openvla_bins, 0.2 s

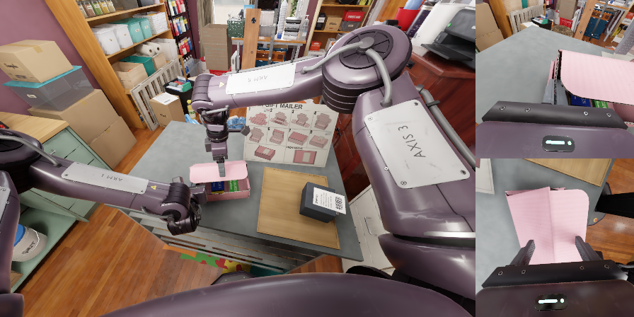R -60 23 587, 1 74 67, 13 66 -74, 82. L -173 92 620, -13 -36 92, 99 -15 8, 2. Base. Head -9 49. Camera 647, 0 -66 -75

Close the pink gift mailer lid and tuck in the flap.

129 124 119 120 129 127 251 128 127 128 128 128 128 51 128 128 128 128 128
